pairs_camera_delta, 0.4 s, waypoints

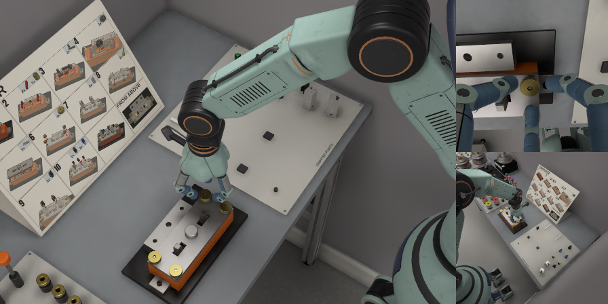R -44 74 1260, -1 58 81, 92 -32 24, 36, tips 0 -26 147, 23 13 147, -22 13 146. Base. Camera 1153, 0 -58 -81

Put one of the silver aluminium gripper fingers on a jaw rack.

position x=+57 y=-69 z=+21 rotation rx=+0.0 ry=-16.6 rz=-23.0 grip=+3 thumb thumb_x=+0 thumb_y=-1 thumb_z=+0 index index_x=+2 index_y=+1 index_z=+0 middle middle_x=-2 middle_y=+1 middle_z=+0
